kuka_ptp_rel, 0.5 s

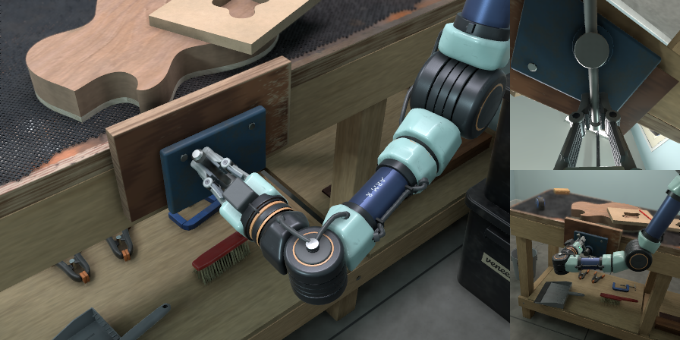R joints -40 9 69 -88 -100 -111, 409 42 860, 50 -87 1, 74 42 -54, 10. Torso joints 419. Base. Camera 415 701 1414, -8 -75 -65, -99 12 -1

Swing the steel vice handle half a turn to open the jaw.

PTP_REL {A1 0.27, A2 1.18, A3 -2.16, A4 0.18, A5 0.06, A6 -3.41}
GRIP(1.2)
